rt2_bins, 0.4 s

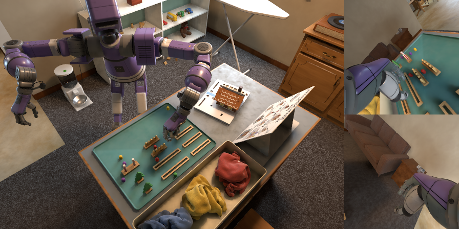R 458 -367 1002, 0 0 -100, 90 -43 0, 34, tips 15 22 125, 24 71 126, 6 71 125, -10 40 66. L 534 325 952, 15 7 -99, -57 82 -3, 29, tips 15 -25 124, 24 -69 125, 6 -69 125, -10 -40 66. Base. Camera 1143 317 1816, -65 1 -76, 1 100 -1

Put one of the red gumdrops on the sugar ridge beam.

0 128 128 128 128 128 128 165 128 128 128 128 128 128 128 128 128 128 128 128 165 78 106 129 128 119 178 128 128 128 128 128 128 128 128 128 128 128 128 128 128 128
